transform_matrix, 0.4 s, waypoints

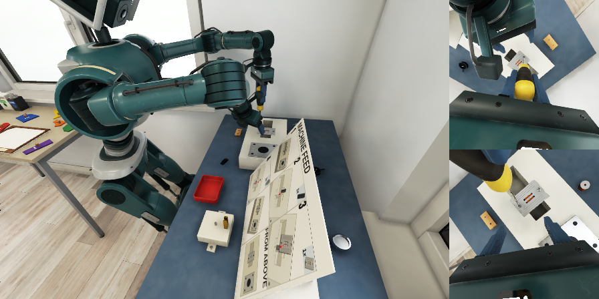R 483 22 102, 37 34 -86, 67 -74 0, 80. L 519 63 220, 0 1 -100, -17 99 1, 29. Base. Camera 316 -705 577, 4 79 -62, 99 -10 -7
right matrix: 0.638 0.674 0.372 0.483 0.581 -0.739 0.341 0.022 0.505 -0.002 -0.863 0.102; gripper: 0.080
left matrix: -0.985 -0.172 0.005 0.519 -0.172 0.985 0.007 0.063 -0.006 0.006 -1.000 0.220; gripper: 0.029
base: 0.000 0.000 0.000

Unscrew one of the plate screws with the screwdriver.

right matrix: 0.638 0.674 0.371 0.483 0.582 -0.738 0.341 0.022 0.504 -0.002 -0.864 0.102
left matrix: -0.394 -0.919 0.001 0.519 -0.919 0.394 -0.002 0.061 0.002 -0.002 -1.000 0.217; gripper: 0.000
